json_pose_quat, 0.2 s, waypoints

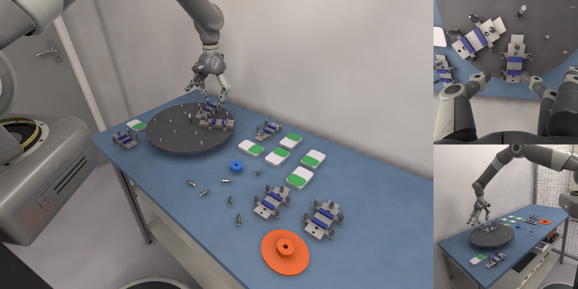R 720 -195 130, 0 0 -100, 51 86 0, 61, tips 0 -43 176, 30 123 159, 0 41 178, -30 122 159. Base. Camera -147 -376 556, 78 16 -61, 17 -98 -5
{"arm": {"position": [0.720, -0.195, 0.130], "rotation": [0.003, 0.264, 0.964, -0.002], "gripper": 0.061, "thumb": [0.000, -0.043, 0.176], "index": [0.030, 0.123, 0.159], "middle": [0.000, 0.041, 0.178], "ring": [-0.030, 0.122, 0.159]}, "base": [0.000, 0.000, 0.000]}

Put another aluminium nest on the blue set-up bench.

{"arm": {"position": [0.725, -0.172, 0.130], "rotation": [0.002, 0.263, 0.965, -0.001], "gripper": 0.062, "thumb": [0.000, -0.044, 0.176], "index": [0.030, 0.125, 0.156], "ring": [-0.030, 0.126, 0.155]}}
